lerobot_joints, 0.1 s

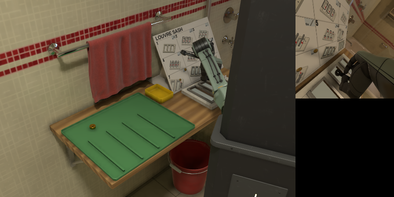R joints -39 17 98 -31 -89 47, 586 283 72, 5 -1 -100, 96 -27 5, 0, tips 23 43 128, 25 69 130, 8 54 75, -14 51 68. Torso joints 641. Base. Camera -752 54 832, 77 32 -55, 38 -93 0
{"j1.pos": -38.9, "j2.pos": 16.6, "j3.pos": 98.2, "j4.pos": -31.4, "j5.pos": -89.2, "j6.pos": 47.5, "grip.pos": 0, "thumb_x.pos": 22.5, "thumb_y.pos": 42.7, "thumb_z.pos": 128.3, "index_x.pos": 24.8, "index_y.pos": 68.7, "index_z.pos": 130.4, "middle_x.pos": 8.4, "middle_y.pos": 54.5, "middle_z.pos": 75.5, "ring_x.pos": -13.6, "ring_y.pos": 50.7, "ring_z.pos": 67.9, "t1.pos": 640.7, "forward.pos": 0.0, "left.pos": 0.0, "turn_left.pos": 0.0}

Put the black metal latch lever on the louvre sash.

{"j1.pos": -34.1, "j2.pos": 20.2, "j3.pos": 93.2, "j4.pos": -32.1, "j5.pos": -88.8, "j6.pos": 49.6, "grip.pos": 0, "thumb_x.pos": 23.2, "thumb_y.pos": 46.6, "thumb_z.pos": 126.5, "index_x.pos": 25.4, "index_y.pos": 65.1, "index_z.pos": 128.6, "middle_x.pos": 8.4, "middle_y.pos": 54.5, "middle_z.pos": 75.4, "ring_x.pos": -13.6, "ring_y.pos": 50.3, "ring_z.pos": 68.3, "t1.pos": 640.7, "forward.pos": 0.0, "left.pos": 0.0, "turn_left.pos": 0.0}
